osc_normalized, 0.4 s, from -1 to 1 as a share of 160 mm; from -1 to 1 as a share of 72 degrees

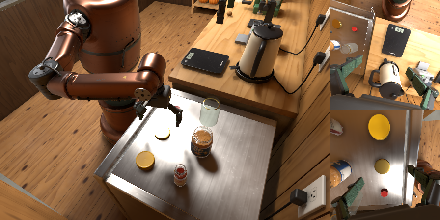R 609 -427 79, -1 5 -100, -98 -21 0, 138. L 707 -12 339, 0 0 -100, 0 100 0, 138. Camera 876 -834 704, -33 57 -76, 89 46 -5

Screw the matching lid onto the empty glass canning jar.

[0.037, -0.013, -0.040, -0.011, 0.001, -0.026, -1.00, 0.000, 0.000, 0.000, 0.000, 0.000, 0.000, -1.00]
